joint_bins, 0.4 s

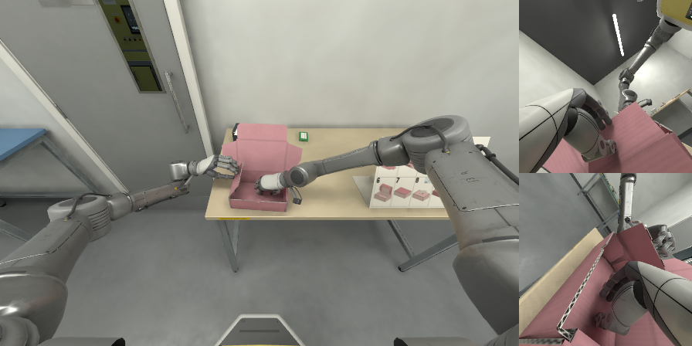R joints 80 43 -112 86 -66 3 127, 625 -32 20, 35 3 -93, 11 99 7, 29, tips 15 29 134, 25 73 135, 6 74 135, -11 74 131. L joints 48 43 -73 62 6 71 54, 640 110 127, -1 -88 -48, 1 48 -88, 27, tips 15 -28 134, 25 -71 135, 7 -71 135, -11 -72 131. Torso joints 816. Base. Head 0 45. Camera 136 2 638, 71 0 -71, 0 -100 0

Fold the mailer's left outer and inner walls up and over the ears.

129 128 127 129 128 127 129 32 129 136 126 128 124 127 128 125 127 128 128 128 145 145 113 151 102 95 149 95 129 129 128 128 124 128 128 123 128 128 125 128 128 128 128 128 128 128
